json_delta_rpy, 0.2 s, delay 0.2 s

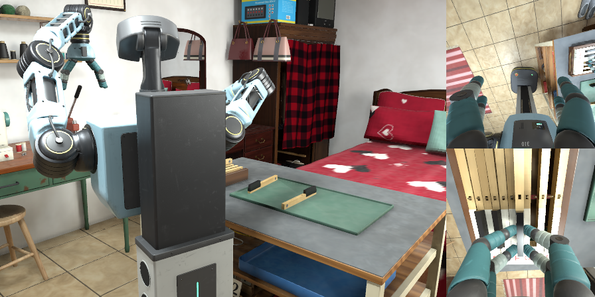R 459 -371 93, 0 -2 -100, -98 -19 0, 5, tips 19 -11 130, 19 10 130, -19 10 131, -19 -11 130. L 475 60 429, 0 0 -100, 0 -100 0, 112, tips 19 66 131, 19 -66 131, -19 -66 131, -19 66 131. Base. Camera -874 406 520, 81 -54 -23, -56 -83 0

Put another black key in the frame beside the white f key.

{"right": {"position": {"x": 0.0, "y": 0.0, "z": -2.7}, "grip": 0.00}}
